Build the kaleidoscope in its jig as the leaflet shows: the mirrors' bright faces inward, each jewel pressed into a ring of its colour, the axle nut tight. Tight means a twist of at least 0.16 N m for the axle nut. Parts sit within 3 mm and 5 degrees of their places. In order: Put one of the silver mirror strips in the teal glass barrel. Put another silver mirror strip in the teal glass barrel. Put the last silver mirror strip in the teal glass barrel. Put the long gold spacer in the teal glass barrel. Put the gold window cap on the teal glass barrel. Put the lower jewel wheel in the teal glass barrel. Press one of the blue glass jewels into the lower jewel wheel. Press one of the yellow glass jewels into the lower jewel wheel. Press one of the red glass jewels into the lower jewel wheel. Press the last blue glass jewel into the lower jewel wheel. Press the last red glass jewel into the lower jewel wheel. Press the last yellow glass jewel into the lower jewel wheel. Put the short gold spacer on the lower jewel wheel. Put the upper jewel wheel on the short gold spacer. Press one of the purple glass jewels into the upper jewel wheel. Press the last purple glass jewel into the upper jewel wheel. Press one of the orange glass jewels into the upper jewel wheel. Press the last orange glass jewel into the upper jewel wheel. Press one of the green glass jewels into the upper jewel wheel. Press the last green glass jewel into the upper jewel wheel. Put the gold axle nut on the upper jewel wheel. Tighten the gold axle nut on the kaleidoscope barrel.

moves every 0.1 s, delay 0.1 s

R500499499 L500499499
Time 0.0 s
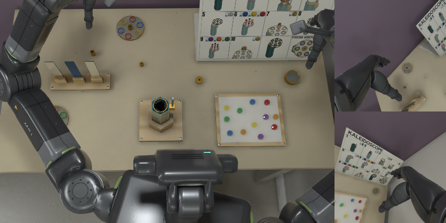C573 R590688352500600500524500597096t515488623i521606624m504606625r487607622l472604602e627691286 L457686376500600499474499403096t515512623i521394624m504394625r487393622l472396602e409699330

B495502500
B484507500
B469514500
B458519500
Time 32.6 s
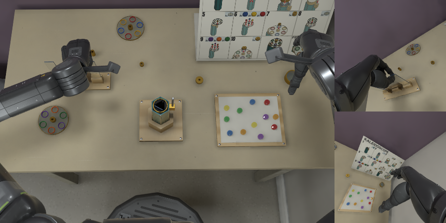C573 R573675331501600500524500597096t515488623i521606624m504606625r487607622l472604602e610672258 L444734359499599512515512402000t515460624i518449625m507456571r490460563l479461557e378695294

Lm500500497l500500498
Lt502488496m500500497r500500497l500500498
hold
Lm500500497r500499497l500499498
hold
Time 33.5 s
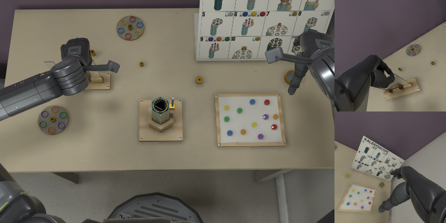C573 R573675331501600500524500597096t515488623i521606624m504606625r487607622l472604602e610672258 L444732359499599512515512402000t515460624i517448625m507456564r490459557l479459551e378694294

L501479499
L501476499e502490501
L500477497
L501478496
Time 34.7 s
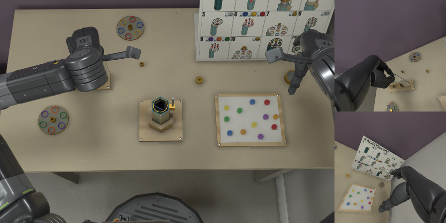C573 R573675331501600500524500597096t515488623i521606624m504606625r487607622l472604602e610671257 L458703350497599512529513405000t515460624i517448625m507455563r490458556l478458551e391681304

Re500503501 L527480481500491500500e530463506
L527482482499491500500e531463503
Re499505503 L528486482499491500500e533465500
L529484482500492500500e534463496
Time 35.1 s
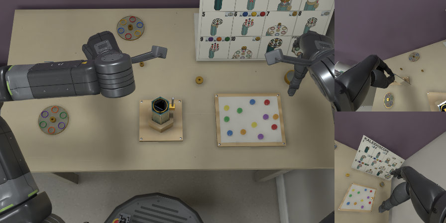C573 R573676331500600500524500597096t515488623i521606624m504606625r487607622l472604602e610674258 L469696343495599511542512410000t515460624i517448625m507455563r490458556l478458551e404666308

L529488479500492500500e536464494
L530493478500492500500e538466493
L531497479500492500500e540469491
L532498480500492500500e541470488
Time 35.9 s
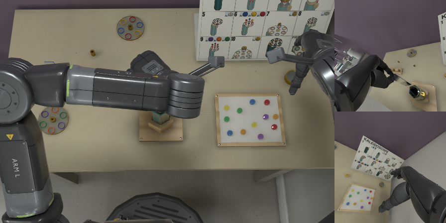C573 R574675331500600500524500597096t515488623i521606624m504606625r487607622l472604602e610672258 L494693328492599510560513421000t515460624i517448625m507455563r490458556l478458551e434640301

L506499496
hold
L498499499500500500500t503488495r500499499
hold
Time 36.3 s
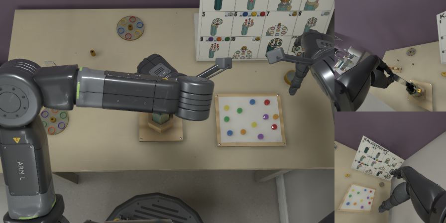C573 R574675331500600500524500597096t515488623i521606624m504606625r487607622l472604602e610672258 L497693327493599510562512422000t515460624i517448625m507455563r490458556l478458551e439638299

hold
L499499499
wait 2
L498499500
L497500500
hold
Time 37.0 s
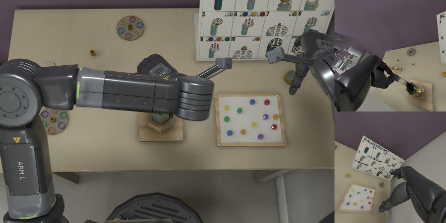C573 R574675331500600500524500597096t515488623i521606624m504606625r487607622l472604602e610672258 L497693327493599510562512422000t515460623i517448625m507455563r490457556l478458550e439638299

hold
hold
L499500499e501497497
L499502499
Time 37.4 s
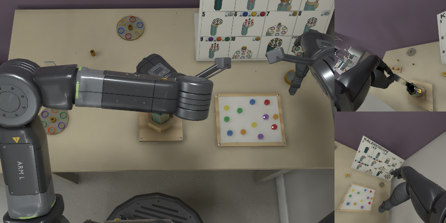C573 R574675331500600500524500597096t515488623i521606624m504606625r487607622l472604602e610672258 L496693327493599510562512422000t515460623i517448625m507455563r490457556l478458550e438638299

L499504499e501495495
L498506499500501500500e501494495
L498506499e501494495
L499506499
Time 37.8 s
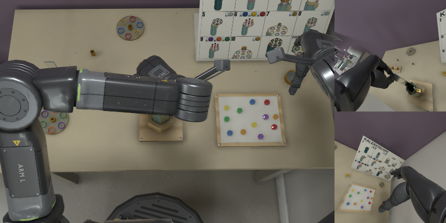C573 R574675331500600500524500597096t515488623i521606624m504606625r487607622l472604602e610672258 L496695327492599510561512422000t515460623i517448625m507455563r490457556l478458550e439636297

L499505500e502496495
L499503500
hold
L498499499
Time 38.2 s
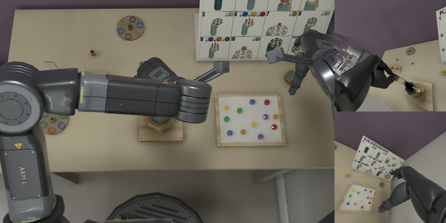C573 R574675331500600500524500597096t515488623i521606624m504606625r487607622l472604602e610672258 L497697327492599510561512422000t515460623i517448625m507455563r490457556l478458550e440635295

Le500497498
hold
L499499499501501500500
hold
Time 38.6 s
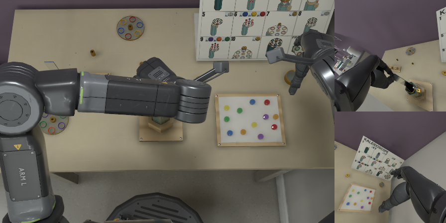C573 R574675331500600500524500597096t515488623i521606624m504606625r487607622l472604602e610672258 L496697327492599510561512422000t515460623i517448625m507455563r490457556l478458550e440634295

hold
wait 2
L499500499
L499501499
L498502499
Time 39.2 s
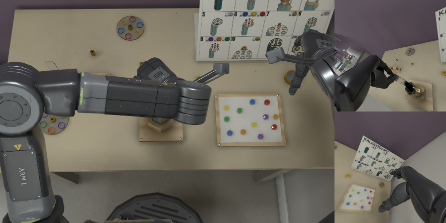C573 R574675331500600500524500597096t515488623i521606624m504606625r487607622l472604602e610672258 L496698327492599510561513421000t515460623i517448625m507455563r490457556l478458550e440634295

L498501500
L498501500
L499501499
L499501499
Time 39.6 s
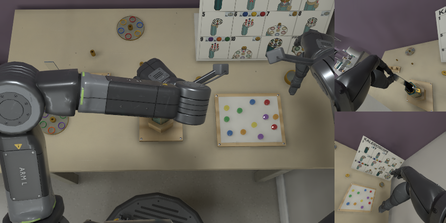C573 R574675331500600500524500597096t515488623i521606624m504606625r487607622l472604602e610672258 L496699327492599510561513421000t515460623i517448625m507455563r490457556l478458550e440634295

L499501499
L499501499
L499501499
L498501499
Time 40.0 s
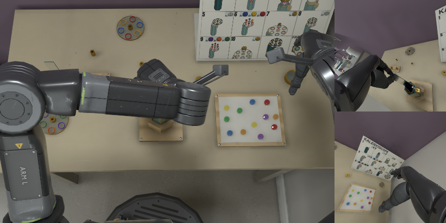C573 R574675331500600500524500597096t515488623i521606624m504606625r487607622l472604602e610672258 L496699327492599510561513421000t515460623i517448625m507455563r490457556l478458550e440634295

L498501499
hold
L499500499
L499501499
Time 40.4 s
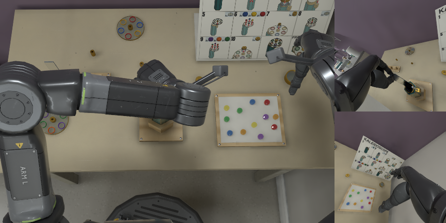C573 R574675331500600500524500597096t515488623i521606624m504606625r487607622l472604602e610672258 L496700327492599510561513421000t515460623i517448625m507455563r490457556l478458550e440635296

L499501499
L499501500
hold
L498501499
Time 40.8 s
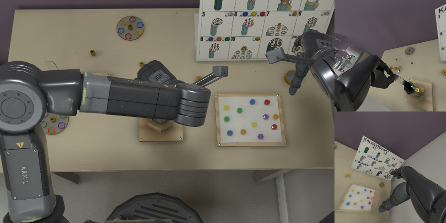C573 R574675331500600500524500597096t515488623i521606624m504606625r487607622l472604602e610672258 L496701327492599510560513421000t515460623i517448625m507455563r490457556l478458550e441635296

hold
L499501499
hold
L499500499
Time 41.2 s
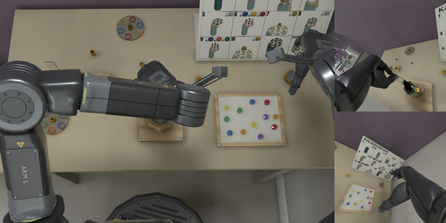C573 R574675331500600500524500597096t515488623i521606624m504606625r487607622l472604602e610672258 L496702327492599510561513421000t515460623i517448625m507455563r490457556l478458550e441635296

L498500499
hold
hold
hold
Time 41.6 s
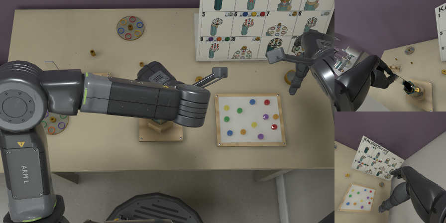C573 R574675331500600500524500597096t515488623i521606624m504606625r487607622l472604602e610672258 L496702327492599510561513421000t515460623i517448625m507455563r490457556l478458550e441635296

hold
L499500500
L499502500
L499504499
L499505499
L499505499
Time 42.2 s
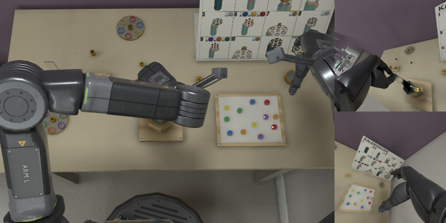C573 R574675331500600500524500597096t515488623i521606624m504606625r487607622l472604602e610672258 L496703327492599510561513421000t515460623i517448625m507455563r490457556l478458550e441636297

L498505500
L498505500
L499506499
L499506499
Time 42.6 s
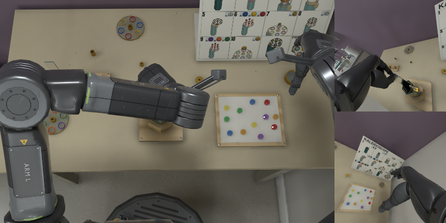C573 R574675331500600500524500597096t515488623i521606624m504606625r487607622l472604602e610672258 L496706327493599510561513421000t515460623i517448625m507455563r490457556l478458550e441637298

L499505499
L499505499
L499505499
L498505499
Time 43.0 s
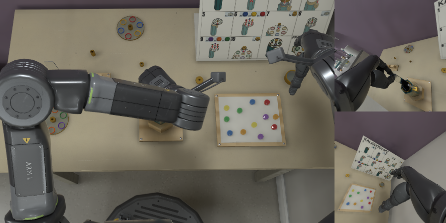C573 R574675331500600500524500597096t515488623i521606624m504606625r487607622l472604602e610672258 L496709327492599510561513421000t515460623i517448625m507455563r490457556l478458550e442638299

L498505499
L499505499
L499505499
L499505499
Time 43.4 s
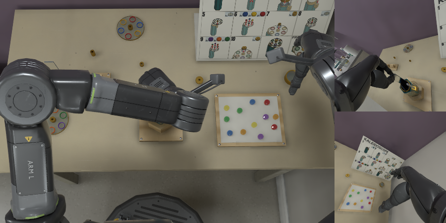C573 R574675331500600500524500597096t515488623i521606624m504606625r487607622l472604602e610672258 L496711327492599510561513421000t515460623i517448625m507455563r490457556l478458550e442639300

L499504499
L499504500
L498505500
L498505499
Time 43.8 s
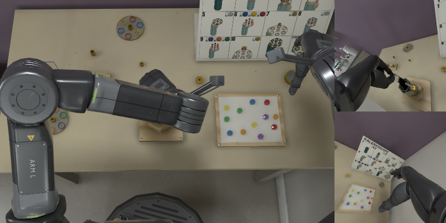C573 R574675331500600500524500597096t515488623i521606624m504606625r487607622l472604602e610672258 L496714327492599510561513421000t515460623i517448625m507455563r490457556l478458550e443640301

L498505499
L499505499
L499505500e503501500
L499505500
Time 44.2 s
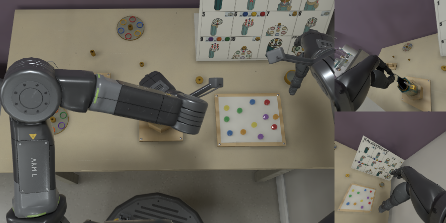C573 R574675331500600500524500597096t515488623i521606624m504606625r487607622l472604602e610672258 L496716327492599510560513421000t515460623i517448625m507455563r490457556l478458550e444641301

L499505499
L499505499
L498505499t503489496
L498505499
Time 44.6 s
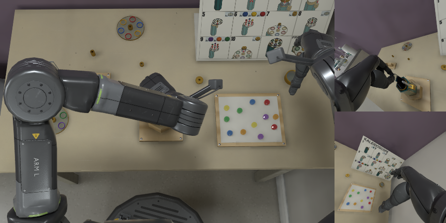C573 R574675331500600500524500597096t515488623i521606624m504606625r487607622l472604602e610672258 L496719327492599510561513421000t515460623i517448625m507455563r490457556l478458550e445642301

L499505499
L499505500
L499505500
L498505500
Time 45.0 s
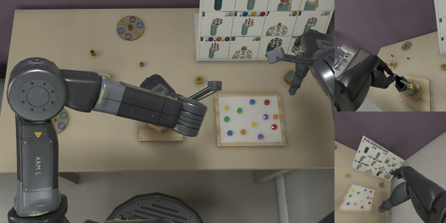C573 R574675331500600500524500597096t515488623i521606624m504606625r487607622l472604602e610672258 L496721327492599510561513421000t515460623i517448625m507455563r490457556l478458550e445643302

L498505499
L499505499
L499505499
L499505499
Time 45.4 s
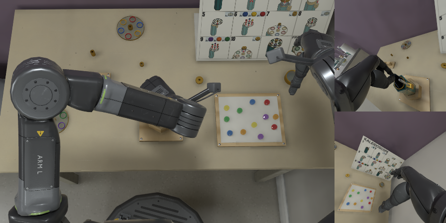C573 R574675331500600500524500597096t515488623i521606624m504606625r487607622l472604602e610672258 L496724327492599510561513421000t515460623i517448625m507455563r490457556l478458550e446644303

L499505499
L499505499
L499505500
L499505500
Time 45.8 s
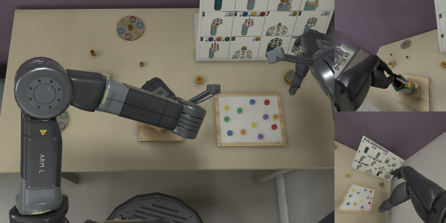C573 R574675331500600500524500597096t515488623i521606624m504606625r487607622l472604602e610672258 L496726327492599510561513421000t515460623i517448625m507455563r490457556l478458550e447645304

L499504500
L498504499
L498503499
hold
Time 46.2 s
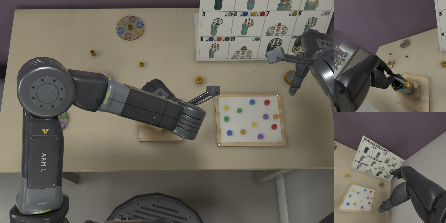C573 R574675331500600500524500597096t515488623i521606624m504606625r487607622l472604602e610672258 L496729327492599510560513421000t515460623i517448625m507455563r490457556l478458550e447646305

L499501500
hold
hold
L498500499
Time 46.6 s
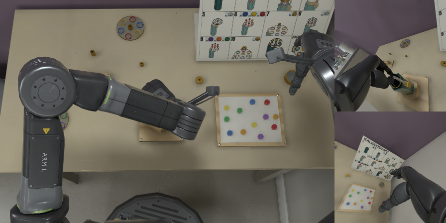C573 R574675331500600500524500597096t515488623i521606624m504606625r487607622l472604602e610672258 L496729328492599510561513421000t515460623i517448625m507455563r490457556l478458550e447647305

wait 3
Lt502491497i502509496
L499498500t501497499i501503499
Lt500501500i500499500
Lt500501500i499499500
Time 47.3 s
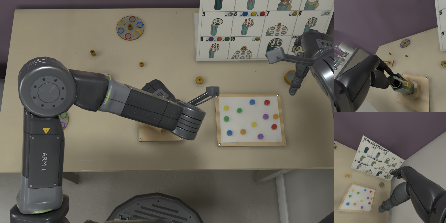C573 R574675331500600500524500597096t515488623i521606624m504606625r487607622l472604602e610672258 L496729328492599510561513421000t515461624i517448625m507455563r490457556l478458550e447647305

Lt500502500i499498500
Li499498500
Li500498500
hold
L499499499i499497500m500500502r500501501l500501501
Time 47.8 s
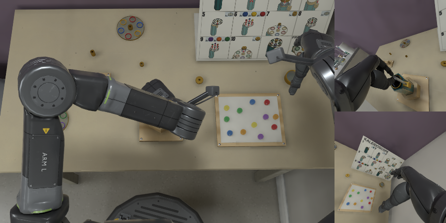C573 R574675331500600500524500597096t515488623i521606624m504606625r487607622l472604602e610672258 L496729328492599510561513421000t515463624i516445625m507455563r490457556l478458550e447647305

Lt500501500r500501504l500502503
L499498499i499497500m500501507r500503505l501503504
Lt500502501m500501504r500501506l501501505
L499497499m500503505
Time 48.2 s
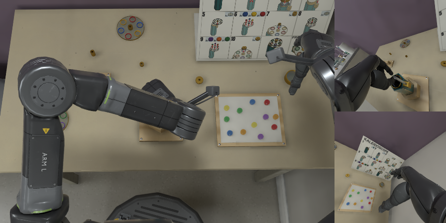C573 R574675331500600500524500597096t515488623i521606624m504606625r487607622l472604602e610672258 L496729328492599510561513421000t515464624i516442625m507456569r490460561l479461554e447647305

L499494499m500501504r500500502l500500502
L498489499r500500502l500500502e497493496
L495484501500501499500r500500502
L491481503500502498500m499499502r500500502l500500502
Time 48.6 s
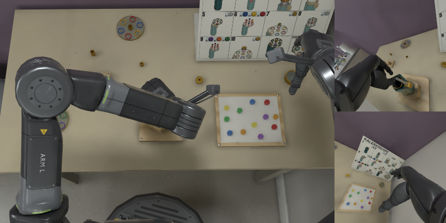C573 R574675331500600500524500597096t515488623i521606624m504606625r487607622l472604602e610672258 L496726328493599510560513421001t515465625i516442625m507457572r490460563l479461557e447646304

L485483505501503497500r500500502l500500502
L481486507501504496500
L481489507501505496500
L483491506501504496500
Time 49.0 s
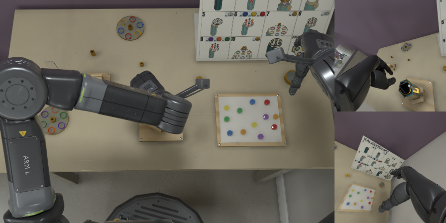C573 R574675331500600500524500597096t515488623i521606624m504606625r487607622l472604602e610672258 L490720330498599511557511419001t515465625i516442625m506457574r490460566l478461559e437642303

L487493505501503497500
L491495503
L495497501500501499500
hold
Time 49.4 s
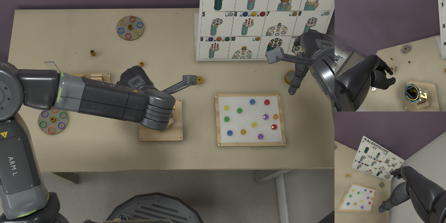C573 R574675331500600500524500597096t515488623i521606624m504606625r487607622l472604602e610672258 L486718332502599512554510417001t515465625i516442625m506457574r490460566l478461559e427642301

hold
hold
L491499502501501499500t500504500i499495501e490499497
L481500506501503498500
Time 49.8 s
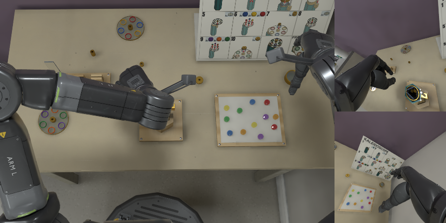C573 R574675331500600500524500597096t515488623i521606624m504606625r487607622l472604602e610672258 L485718332502599512554509416002t515465625i516442625m506457574r490460566l478461559e426642301

L469501511501505496500t500504500
L462502514501506495500i500498500
L458503515501506494500
L458503514502506494500e438531489
